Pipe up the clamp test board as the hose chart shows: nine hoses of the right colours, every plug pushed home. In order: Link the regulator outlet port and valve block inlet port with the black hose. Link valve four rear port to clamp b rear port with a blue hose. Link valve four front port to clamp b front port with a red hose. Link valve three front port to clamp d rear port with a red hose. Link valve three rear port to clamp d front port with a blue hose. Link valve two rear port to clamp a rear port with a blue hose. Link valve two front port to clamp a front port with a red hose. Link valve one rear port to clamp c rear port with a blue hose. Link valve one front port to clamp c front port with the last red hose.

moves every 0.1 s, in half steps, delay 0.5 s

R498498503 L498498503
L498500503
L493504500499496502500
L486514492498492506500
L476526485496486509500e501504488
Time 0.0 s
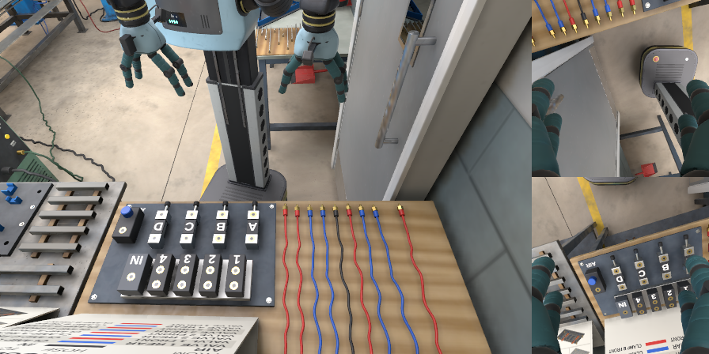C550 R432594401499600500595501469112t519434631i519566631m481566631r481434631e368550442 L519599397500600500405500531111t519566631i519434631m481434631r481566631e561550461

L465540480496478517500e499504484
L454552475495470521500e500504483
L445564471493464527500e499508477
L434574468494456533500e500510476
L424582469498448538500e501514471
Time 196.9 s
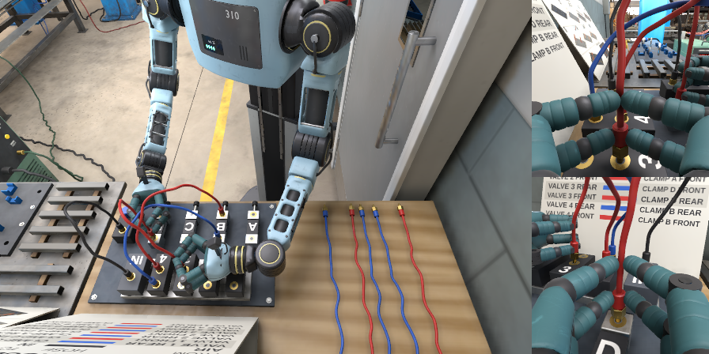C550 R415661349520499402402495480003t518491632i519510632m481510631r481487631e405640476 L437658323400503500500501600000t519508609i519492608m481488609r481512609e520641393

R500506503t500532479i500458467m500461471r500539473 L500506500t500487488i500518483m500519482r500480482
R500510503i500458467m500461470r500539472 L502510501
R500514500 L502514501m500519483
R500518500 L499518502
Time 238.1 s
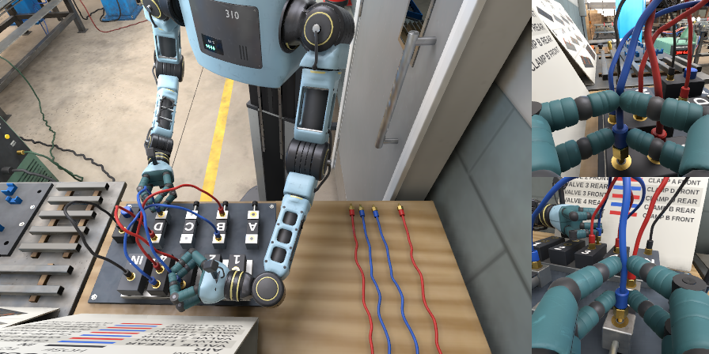C550 R417662367520500402402492480002t518495632i519513632m481513632r481489631e407637493 L437658315401502517517504598000t519506608i519492609m481488609r481512609e516632374

R502508501i500458468m500458469r500540470 L500508503t500488489i500519482m500520481r500480481
R500512503t500530479 L502512501t500488489
R499516502 L502516501m500519482r500481482
R500518500 L499518502r500481483
R500520500 L499520502
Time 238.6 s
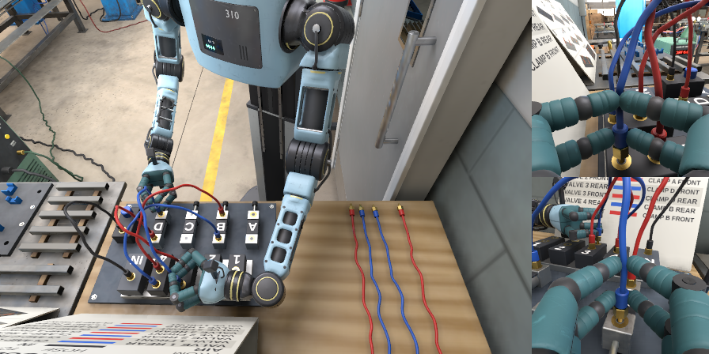C550 R417662367520500402402492480002t518495632i519512632m481513632r481489631e407637493 L437658315401502517517504598000t519506608i519492609m481488609r481512609e516632374

R500524500 L499524502
R498524499 L500526500
hold
hold
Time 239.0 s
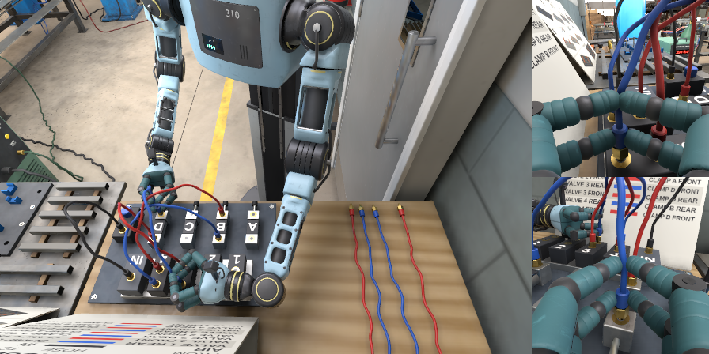C550 R417663367520500402402492480001t518495632i519512632m481513632r481490631e407637493 L437659315401502517517504598000t519506608i519493609m481489608r481511608e515631373

hold
R498510499 L497510500
R498504499 L497504500
R498500499 L497500500
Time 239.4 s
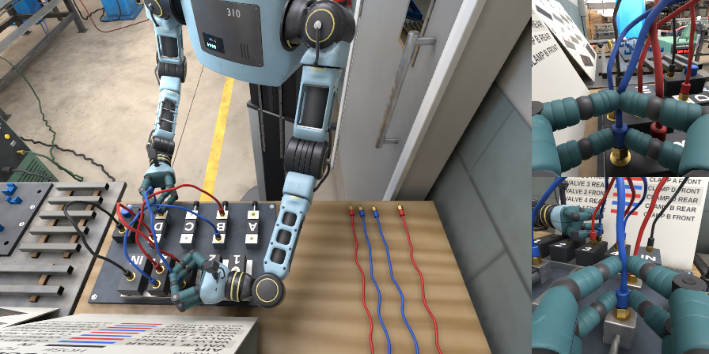C550 R417664367520499402402491481001t518495632i519512632m481513632r481490631e408638491 L437660316401502517517505598000t519506608i519493609m481489609r481510608e514630372

R500498500 L497498500
hold
hold
hold
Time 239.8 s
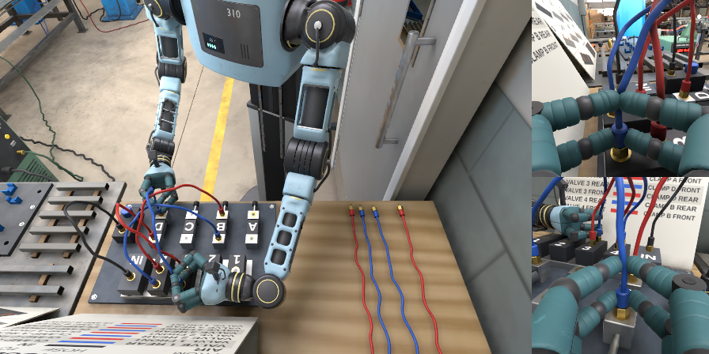C550 R417665367520499402402491480001t518495632i519512632m481513632r481491631e408638491 L437661316401502517517505598000t519506608i519493609m481489609r481510608e514630372

Ri500459469m500459469r500538471 Lm500519483r500482484
Rt501517488i500471482m500471482r500526483 Lt500494494i500512488m500514489r500487489
Rt500489498i500500497m500500497r500497498 Lt500505499i500500496m500502496r500498497
Rt500470499i500524499m500522499r500474500 Lt500512501i500490500m500493500r500507501
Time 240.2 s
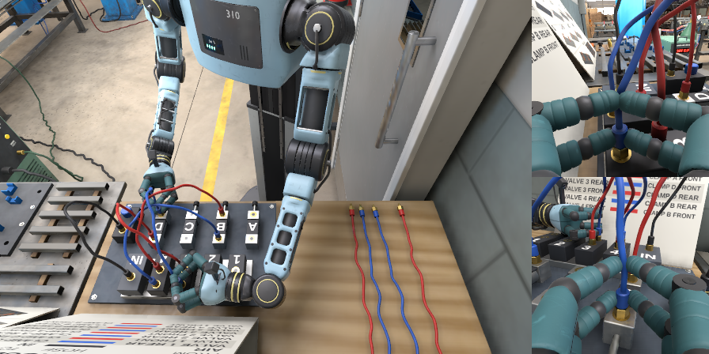C550 R417664367520500402402492480001t518495632i519512632m481513632r481490631e408638492 L437661315401503517517504598000t519506608i519493609m481489608r481510608e515631373

Rt500470500i500530500m500527499r500470500 Lt500513502i500488501m500491501r500508501
Rt500475500i500529500m500525500r500474500 Lt500510502i500487502m500491501r500508501
Rt500490500i500513500m500512500r500488500 Lt500504501i500493501m500496501
Rt500497500i500503500m500503500r500497500 Li500498500r500502500
hold
